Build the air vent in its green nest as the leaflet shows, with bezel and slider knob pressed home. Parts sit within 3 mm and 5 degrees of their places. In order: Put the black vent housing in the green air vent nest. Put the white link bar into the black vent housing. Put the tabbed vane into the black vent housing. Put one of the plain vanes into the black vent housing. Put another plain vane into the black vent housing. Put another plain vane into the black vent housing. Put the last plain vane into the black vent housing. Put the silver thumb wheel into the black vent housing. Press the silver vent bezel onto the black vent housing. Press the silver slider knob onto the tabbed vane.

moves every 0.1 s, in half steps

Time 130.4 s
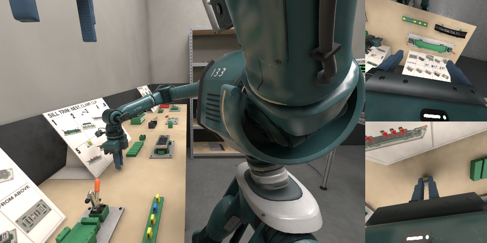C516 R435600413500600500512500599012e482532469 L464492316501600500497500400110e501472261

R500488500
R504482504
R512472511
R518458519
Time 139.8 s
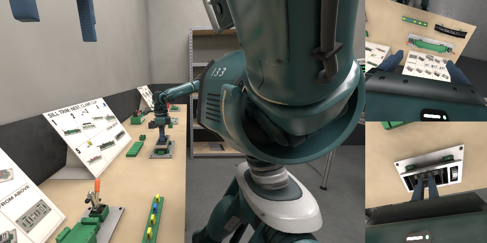C516 R476589456500600501503499600012e535521500 L464492315500600501497501400110e501472261

R500512500
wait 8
R500504500
R500506500
R500504500
R500502500
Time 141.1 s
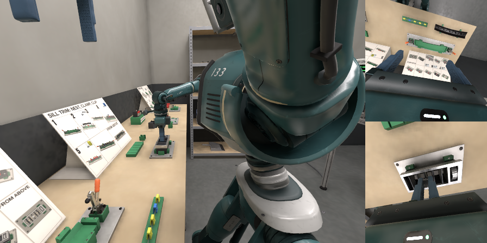C516 R476589456500600500503500600012e535521500 L464492316501600500497500400110e501472261

R500500500
R500498500
hold
R500498500
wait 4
R500502500
hold
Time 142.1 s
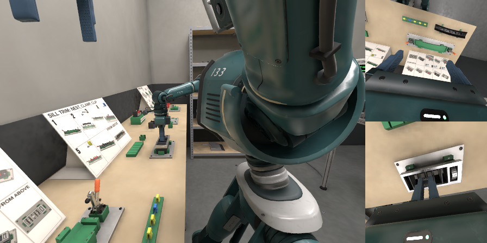C516 R476588456500600500503500600012e535521500 L464492316501600500497500400110e501472261

R500502500
R500502500
hold
R500502500
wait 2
R500502500500500500515
R500502500500500500512
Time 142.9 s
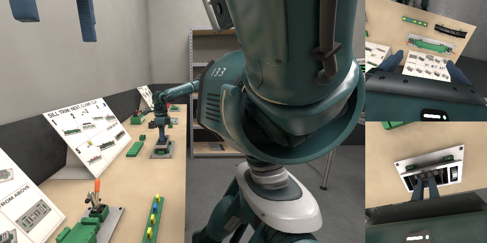C516 R476589456500600500503500600018e535521500 L464492316501600500497500400110e501472261

hold
hold
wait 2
R500494500
R500486500
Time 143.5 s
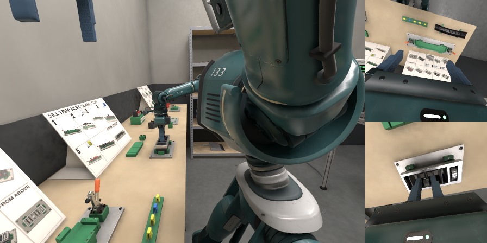C516 R476588456500600500503500600024e535521500 L464492316501600500497500400110e501472261

R500478500
R500476500
R500480500
R500482500500500500508
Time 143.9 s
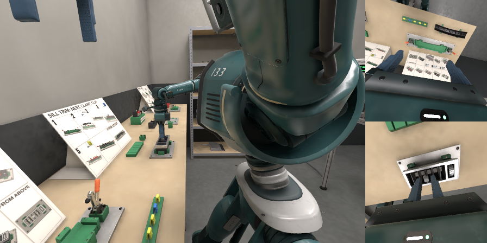C516 R476583456500600500503500600024e536520501 L464492316501600500497500400110e501472261

R497480492
R494472483500500500515
R487460472
R485454462500500500523
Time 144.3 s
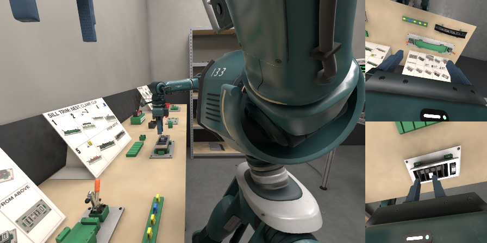C516 R474576451500600500503500600035e532520500 L464492316501600500497500400110e501472261

R481460450
R480470441499500499515
R477474439
R477476439500500500508
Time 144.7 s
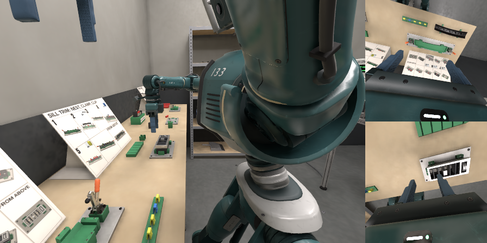C516 R470569438500600500503500600059e519520497 L464492316501600500497500400110e501472261

R479476437e429490474
R480476439500500500508e435488468
R482480451e448490471
R487488467
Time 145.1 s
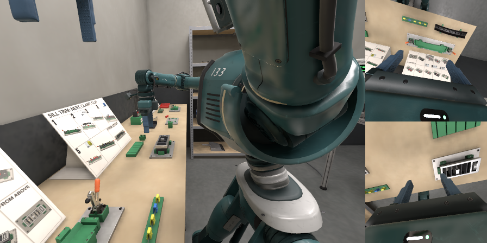C516 R466564426500600500503500600070e505518491 L464492316501600500497500400110e501472261

R494494483
hold
hold
R500500500
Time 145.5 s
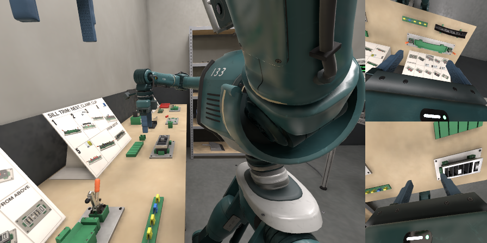C516 R465564425500600500503500600070e503517489 L464492316501600500497500400110e501472261

hold
hold
hold
hold
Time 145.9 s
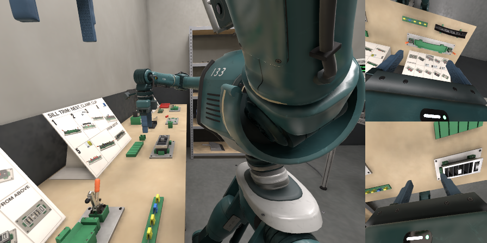C516 R465564425500600500503500600070e503517489 L464492316501600500497500400110e501472261

done
